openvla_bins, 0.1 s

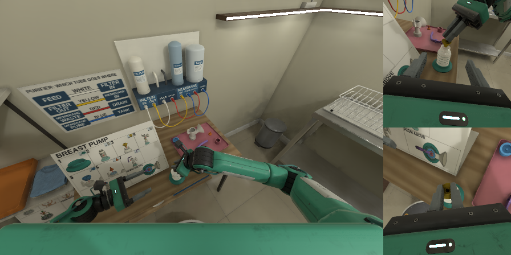R -80 182 620, -58 33 74, 42 -66 62, 15. L -203 233 551, 81 -26 53, 56 61 -56, 81. Base. Camera 1498, 0 -68 -73

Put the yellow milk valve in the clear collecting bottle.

128 131 131 128 128 128 0 128 128 128 128 128 128 187 128 128 128
